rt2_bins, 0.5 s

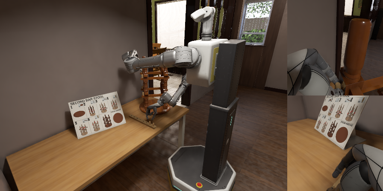R 402 190 676, -20 54 -82, 93 37 2, 13, tips 15 30 134, 16 72 136, 7 47 80, -11 44 72. L 736 -82 994, -39 -42 -82, -72 70 -2, 3, tips 16 -37 134, 17 -62 136, 7 -49 67, -12 -47 60. Base. Camera -406 1129 1411, 63 -68 -39, -75 -67 -4

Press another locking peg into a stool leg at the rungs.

0 128 128 128 128 128 128 222 128 128 128 128 128 128 128 128 128 128 128 128 128 128 128 128 128 128 215 127 135 128 127 119 128 128 129 133 128 129 133 128 128 128
